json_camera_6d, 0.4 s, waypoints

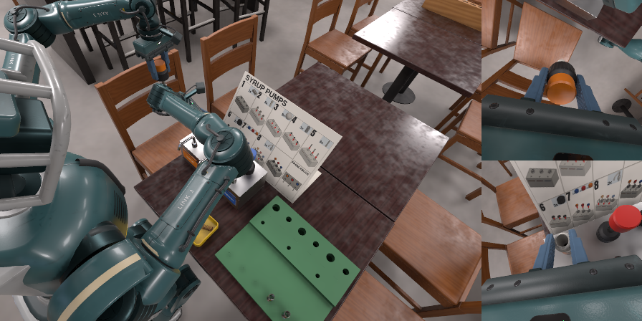R -111 -147 870, 50 11 86, 58 69 -42, 24. L -262 -291 841, -3 59 81, -55 66 -51, 44. Base. Camera 850, 7 -57 -82
{"right": {"position": [-0.111, -0.147, 0.870], "rotation": [0.641, -0.713, -0.283, 0.584, 0.693, -0.423], "gripper": 0.024}, "left": {"position": [-0.262, -0.291, 0.841], "rotation": [0.833, 0.462, -0.303, -0.552, 0.661, -0.509], "gripper": 0.044}, "base": [0.000, 0.000, 0.000]}

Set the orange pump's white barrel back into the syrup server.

{"right": {"position": [-0.115, -0.122, 0.907], "rotation": [0.640, -0.713, -0.286, 0.584, 0.694, -0.422], "gripper": 0.015}, "left": {"position": [-0.262, -0.291, 0.841], "rotation": [0.833, 0.463, -0.303, -0.552, 0.661, -0.509], "gripper": 0.033}, "base": [0.000, 0.000, 0.000]}
